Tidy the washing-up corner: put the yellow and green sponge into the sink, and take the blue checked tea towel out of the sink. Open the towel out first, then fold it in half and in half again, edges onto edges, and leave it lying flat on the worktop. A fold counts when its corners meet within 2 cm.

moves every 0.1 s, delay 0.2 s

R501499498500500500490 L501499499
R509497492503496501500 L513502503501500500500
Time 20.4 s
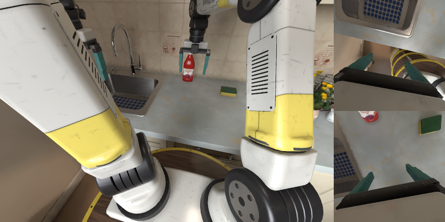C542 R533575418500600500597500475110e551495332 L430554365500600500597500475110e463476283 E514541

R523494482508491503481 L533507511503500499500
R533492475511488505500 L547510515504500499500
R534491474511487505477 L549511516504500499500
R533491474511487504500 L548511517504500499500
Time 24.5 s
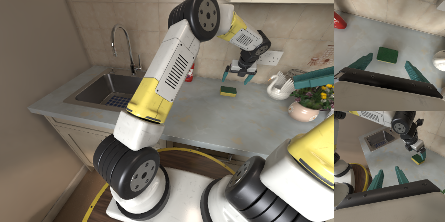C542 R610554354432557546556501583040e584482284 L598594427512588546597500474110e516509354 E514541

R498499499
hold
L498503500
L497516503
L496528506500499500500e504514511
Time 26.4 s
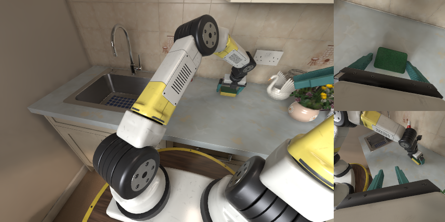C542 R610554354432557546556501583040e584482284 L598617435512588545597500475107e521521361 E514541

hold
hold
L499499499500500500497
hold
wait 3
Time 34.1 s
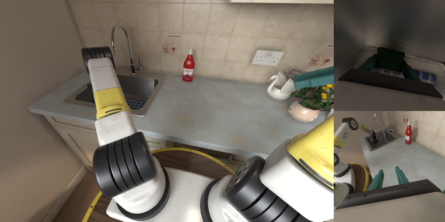C542 R610554354432557546556501583040e585482284 L371658447454588511524500597080e436545377 E514541

hold
hold
hold
L508479497
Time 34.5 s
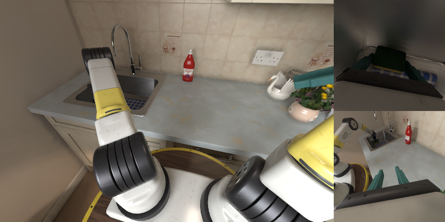C542 R610554354432557546556501583040e585482284 L371659446454588511524500597102e436545377 E514541

L517461495500501500500e508466490
L521459496499505499500e506464487
L520469496497509498500
L520479497496513497500
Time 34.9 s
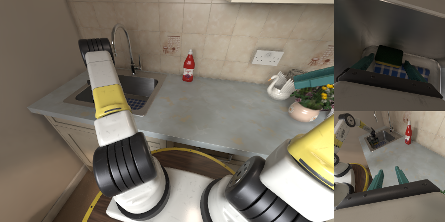C542 R610554354432557546556501583040e585482284 L377647445455588512528501596102e438533373 E514541

L520486497495516497488
L521491498494517497500
L524494499494517497500
L524498499495517496500
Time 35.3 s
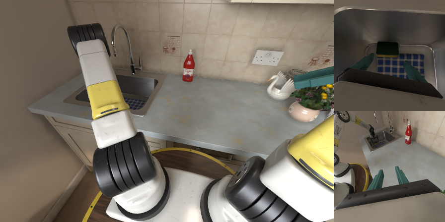C542 R610554354432557546556501583040e585482284 L386640445462591515549506587102e437525368 E514541

L524500499495517496500
L524500499495517497500
L524500499495517497500
L524500499495517496500
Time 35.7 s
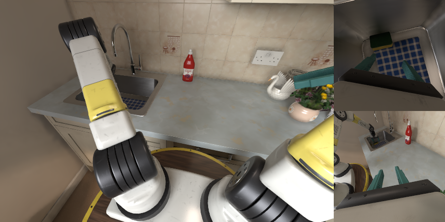C542 R610554354432557546556501583040e585482284 L397640444470594517570509571090e436522365 E514541

L524501499495517496500
L523501499494517497500
L524501499494517497500
L524501498495517496500
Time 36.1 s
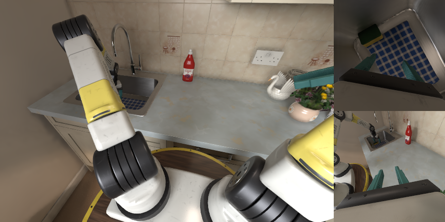C542 R610554354432557546556501583040e585482284 L407640445479597516586511549090e433522364 E514541

L524501498495517496500
L524501499495517497500e493508501
L524501499495517497500e494509502
L524500499495517496500
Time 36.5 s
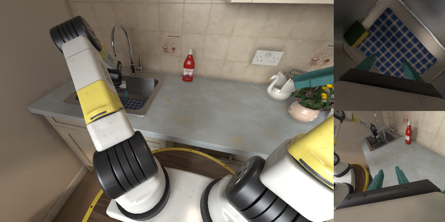C542 R610554354432557546556501583040e585482284 L418641444488598512597509524090e431523364 E514541

L524500499495517496500
L524501499495517497500
L524501499495517497500
L524500499494517497500
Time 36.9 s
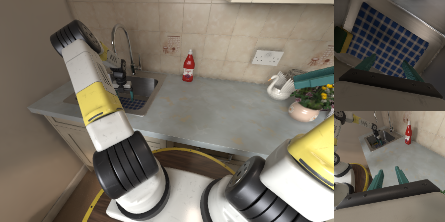C542 R610554354432557546556501583040e585482284 L428642444495600507600505497090e430526365 E514541

L522500498495516497500
L514500499497510498500
hold
L501499499
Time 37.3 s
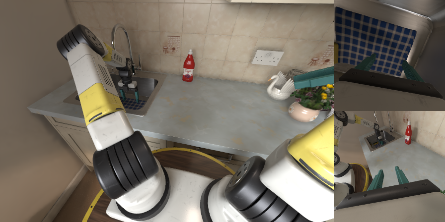C542 R610554354432557546556501583040e585482284 L437642444500600500597501476090e431530368 E514541

hold
L500502499
L503518497
L505534496
L504538496
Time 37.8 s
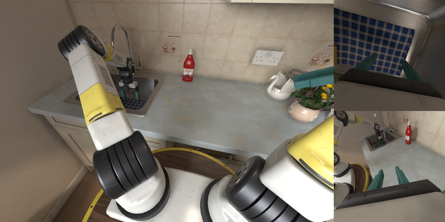C542 R610554354432557546556501583040e585482284 L437643444500600500597500475090e431531369 E514541

L502532497
L500522498
L500513499
L500506499
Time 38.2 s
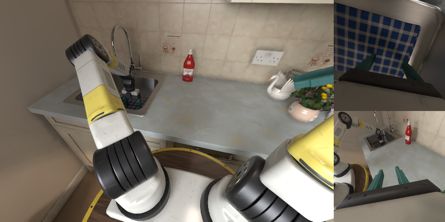C542 R610554354432557546556501583040e585482284 L439659443500600500597500475090e431539372 E514541

hold
hold
L500499499
L500499499500500500493
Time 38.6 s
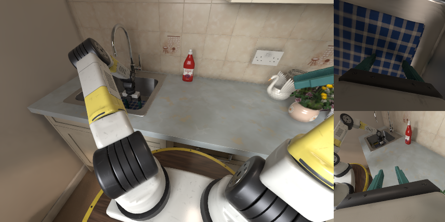C542 R610554354432557546556501583040e585482284 L439661443500600500597500476090e431540373 E514541

hold
L500499500
hold
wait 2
L500499499500500500493
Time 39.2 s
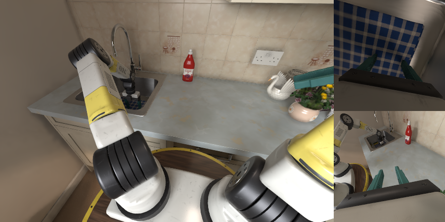C542 R610554354432557546556501583040e585482284 L439661443500600500597500476083e431540373 E514541

hold
hold
L500500499501500500492
hold
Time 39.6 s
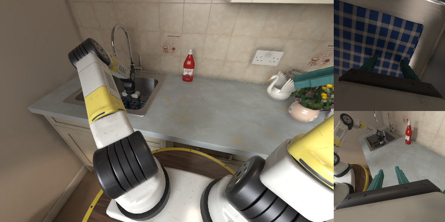C542 R610554354432557546556501583040e585482284 L439661443500600500597500476076e431540373 E514541

L500499500500500500500
hold
L500499499500500500493
L500499499e498504500
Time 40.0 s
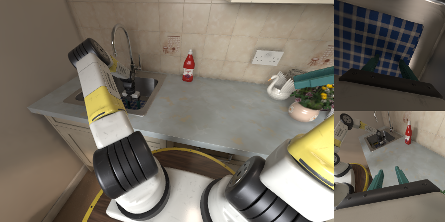C542 R610554354432557546556501583040e585482284 L439661443500600500597500476068e431540373 E514541

hold
hold
hold
L500499499500500500493
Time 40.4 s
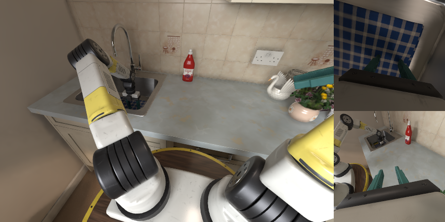C542 R610554354432557546556501583040e585482284 L439661443500600500597500476061e430540373 E514541

hold
hold
hold
L500500500500500500493
hold
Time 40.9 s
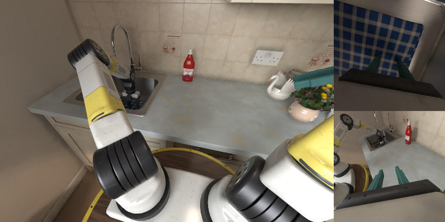C542 R610554354432557546556501583040e585482284 L439661443500600500597500476054e430540373 E514541

hold
hold
L500498499500500500493
hold
L500499500
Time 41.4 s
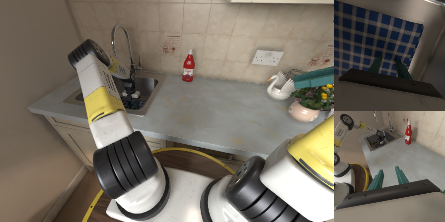C542 R610554354432557546556501583040e585482284 L439661443500600500597500475040e430540373 E514541

hold
L500499499501500500492
L500499499
hold
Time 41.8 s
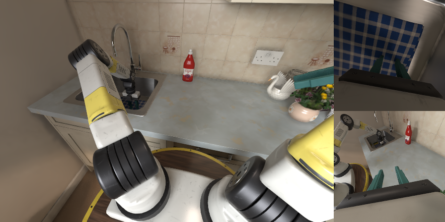C542 R610554354432557546556501583040e585482284 L439661443500600500597500475032e430540373 E514541

hold
L500499500500500500493
hold
hold
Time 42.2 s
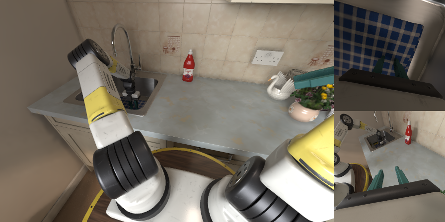C542 R610554354432557546556501583040e585482284 L439661443500600500597500476025e430540373 E514541

hold
L500499499500500500492
hold
hold
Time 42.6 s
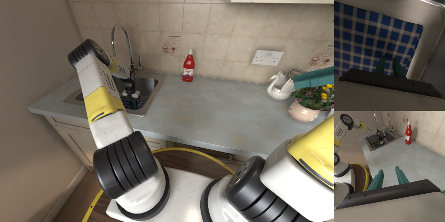C542 R610554354432557546556501583040e585482284 L439661444500600500597500475017e430540373 E514541

hold
L500499499500500500492
hold
L500499500
hold
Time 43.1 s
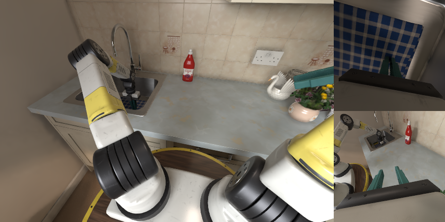C542 R610554354432557546556501583040e585482284 L439661444500600500597500475008e430540373 E514541

L501499499500500500492
hold
L500499500
hold
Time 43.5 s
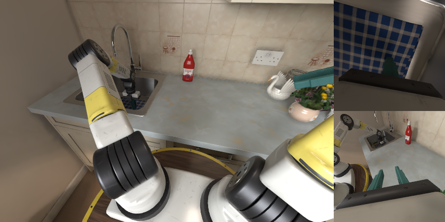C542 R610554354432557546556501583040e585482284 L439661444500600500597500475000e430540373 E514541

hold
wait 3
L501492498
L502479497
L502471495
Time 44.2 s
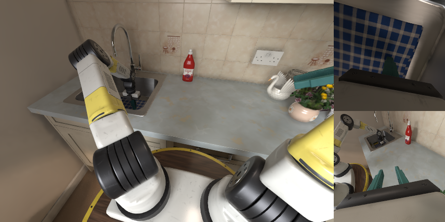C542 R610554354432557546556501583040e585482284 L439660444500600500597500475000e431540372 E514541

L503469494
L503469494
L503469495
L502476496
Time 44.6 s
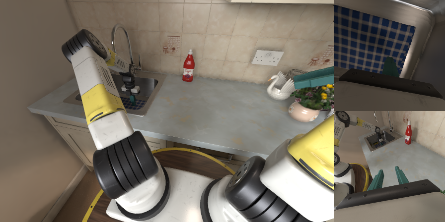C542 R610554354432557546556501583040e585482284 L441647442500600500597500475000e431530368 E514541

L501488497
hold
hold
hold
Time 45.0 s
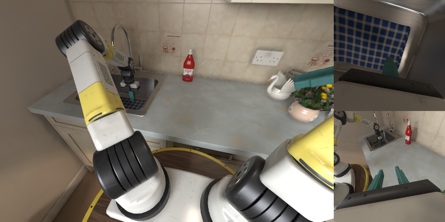C542 R610554354432557546556501583040e585482284 L441641441500600500597500476000e432526366 E514541

L499507500500500500530
L498515501500500500540
L497518502500500500540
L496517502500500500540e497515507
L496516502501500500540e496515506
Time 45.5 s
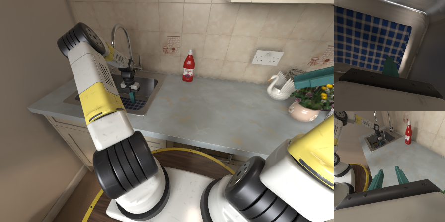C542 R610554354432557546556501583040e585482284 L440645442500600500597500476002e431530368 E514541

L497517501501500500540e498514506
L499520500500500501538e500515508
L500522499
L500518500
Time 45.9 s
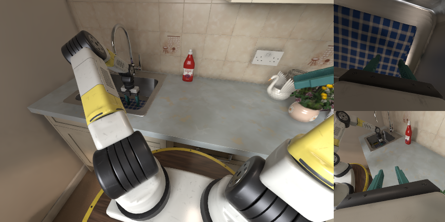C542 R610554354432557546556501583040e585482284 L439653443500600500597500476083e430536371 E514541

L500512500
L500506499
L500503498
L500502499
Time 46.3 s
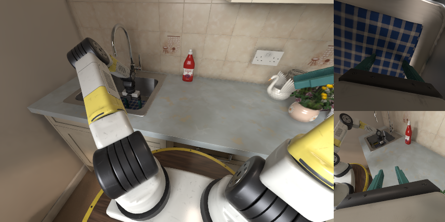C542 R610554354432557546556501583040e585482284 L439660443500600500597500476090e430540372 E514541

hold
hold
hold
L500499499500500500492
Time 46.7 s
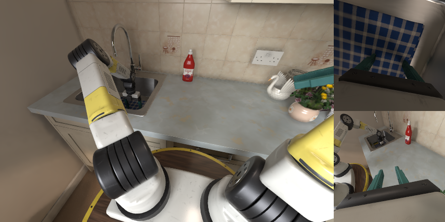C542 R610554354432557546556501583040e585482284 L439661443500600500597500475090e430540373 E514541

hold
hold
hold
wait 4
L500500500501500500493
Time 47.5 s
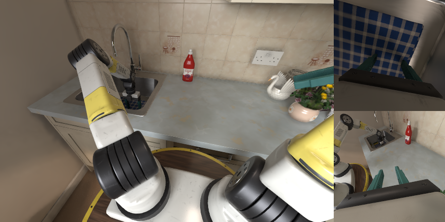C542 R610554354432557546556501583040e585482284 L439661443500600500597500476083e430540373 E514541

hold
hold
hold
L499499499500500500492
hold
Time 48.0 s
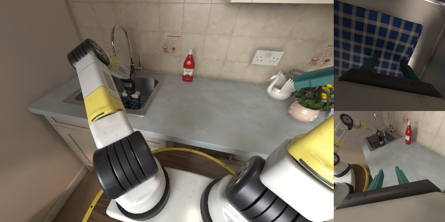C542 R610554354432557546556501583040e585482284 L439661443500600500597500475076e430540373 E514541

L500500500
hold
L500499499500500500492
L500499499
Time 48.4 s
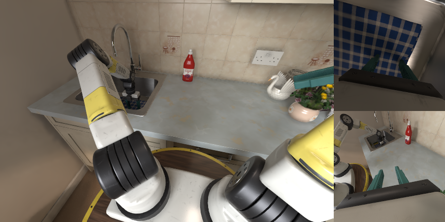C542 R610554354432557546556501583040e585482284 L439661443500600500597500475068e430540373 E514541

hold
hold
hold
hold
L500500499500500501493
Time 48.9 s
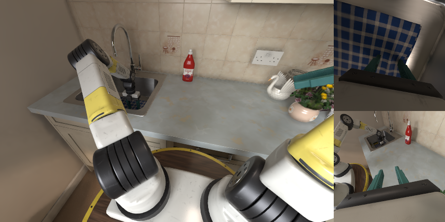C542 R610554354432557546556501583040e585482284 L439661443500600500597500475060e430540373 E514541

hold
L500499500
hold
hold
hold
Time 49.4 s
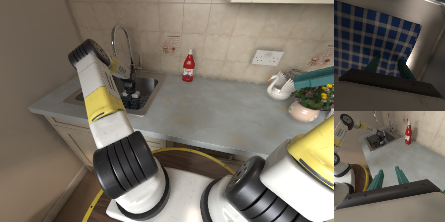C542 R610554354432557546556501583040e585482284 L439661443500600500597500475055e431540373 E514541

L500500499500500500493
hold
hold
hold
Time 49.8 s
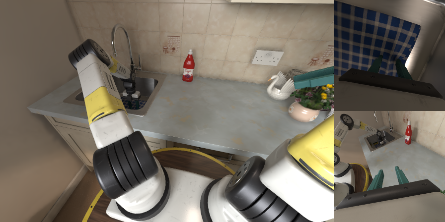C542 R610554354432557546556501583040e585482284 L439661443500600500597500475046e431541373 E514541

L499499500501500500493
hold
L500499499500500500500
hold
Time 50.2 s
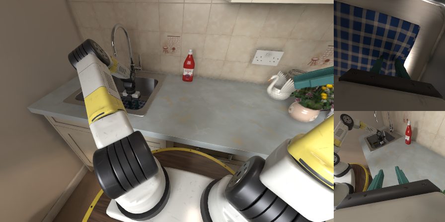C542 R610554354432557546556501583040e585482284 L439661444500600500597500475039e430540373 E514541

L500500499500500500493
hold
L500499500
hold
L500499499500500500490
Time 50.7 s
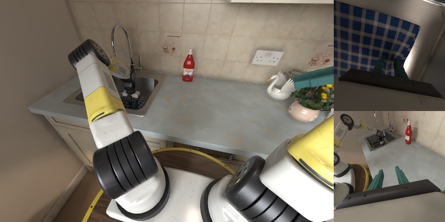C542 R610554354432557546556501583040e585482284 L439661444500600500597500475032e430541373 E514541

L500499499500500500490
L500499500500500500503
hold
hold
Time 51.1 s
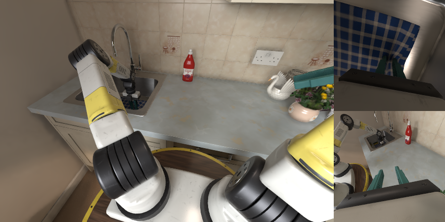C542 R610554354432557546556501583040e585482284 L439661444500600500597500475022e431541373 E514541

L500499499501500500495
hold
hold
hold
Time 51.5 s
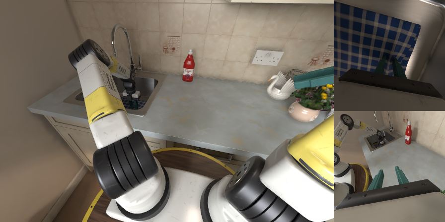C542 R610554354432557546556501583040e585482284 L439661444500600501597500475025e430540373 E514541

L500499499500500500492
hold
hold
hold
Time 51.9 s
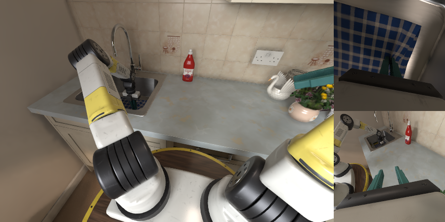C542 R610554354432557546556501583040e585482284 L439661444500600500597500475008e430540373 E514541

L500499500500500500495
hold
hold
hold
hold
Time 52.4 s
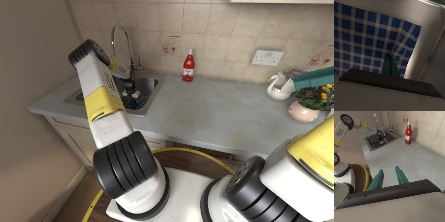C542 R610554354432557546556501583040e585482284 L439661444500600500597500475002e430541373 E514541

L500499500
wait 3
L501489498
L502478496
L503465494
L504456493
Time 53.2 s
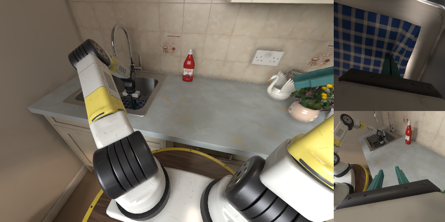C542 R610554354432557546556501583040e585482284 L440658444500600501597500475002e431537371 E514541

L504450492
L504449491
L504448490500499500500e502472481
L504448491501498500500
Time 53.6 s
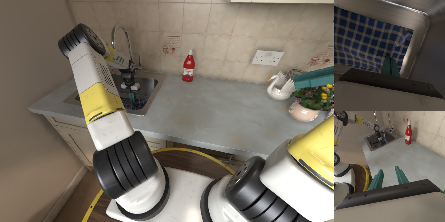C542 R610554354432557546556501583040e585482284 L441639441500600501597500476002e432523364 E514541

L503449491502497500500
L503449490503497499500
L503449490503497499500
L503448490502498500500
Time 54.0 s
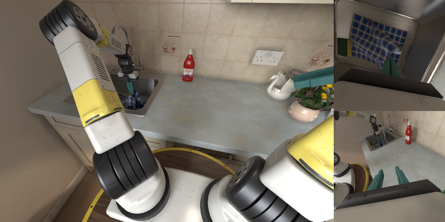C542 R610554354432557546556501583040e585482284 L443616437500600504598501479002e434509354 E514541

L503448490502498500500
L503449490502497499500
L503449490502497499500e506483479
L503448491502497500500
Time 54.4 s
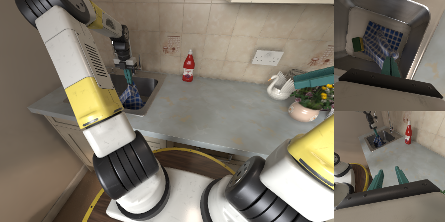C542 R610554354432557546556501583040e585482284 L444594433500600508598501482002e438498343 E514541

L502449490502497500500
L504449490503498500500
L507449489503498500500
L510449489502497500500
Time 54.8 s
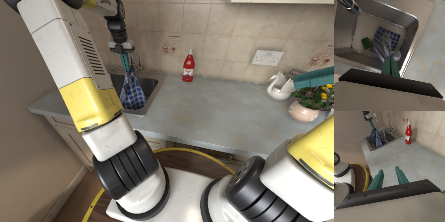C542 R610554354432557546556501583040e585482284 L445571430500599512599502487002e442490333 E514541

L514451489502497499500
L517453489502497499500
L522455488503497500500
L526456488503498500500
